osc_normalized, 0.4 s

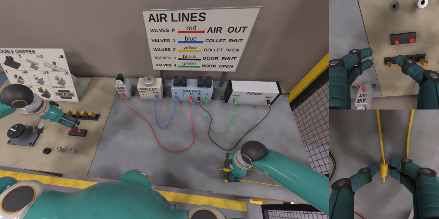R 264 -360 17, -2 7 -100, -100 -9 1, 19, tips 0 -19 146, 12 18 147, -12 17 147. L 348 321 164, 10 -1 -99, 16 99 1, 40, tips 0 29 145, 12 -28 147, -12 -28 146. Base. Camera 106 -171 732, 51 14 -85, 13 -99 -8

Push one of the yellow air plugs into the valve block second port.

[-0.002, 0.000, -0.002, 0.000, 0.000, 0.000, 0.87, 0.000, 0.042, 0.001, 0.000, -0.027, -0.001, 0.000, -0.042, 0.005, 0.000, 0.000, 0.000, 0.000, 0.000, 0.000, 0.37, 0.000, 0.000, 0.000, 0.000, 0.000, 0.000, 0.000, 0.000, 0.000, 0.000, 0.000, 0.000]
